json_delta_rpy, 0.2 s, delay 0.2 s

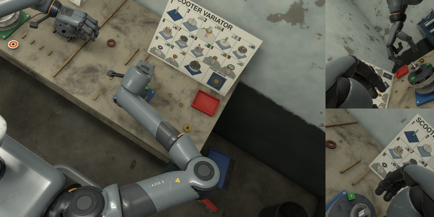R 575 -66 159, 0 -1 -100, 98 18 0, 56, tips 16 10 124, 27 83 125, 6 83 124, -13 40 67. L 599 191 185, 16 -51 -84, -25 81 -54, 31, tips 17 -23 123, 26 -70 124, 6 -71 125, -15 -71 121. Base. Camera 103 -277 1106, 41 7 -91, 52 -84 17

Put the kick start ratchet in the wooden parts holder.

{"right": {"position": {"x": 0.8, "y": 0.9, "z": -2.9}}}
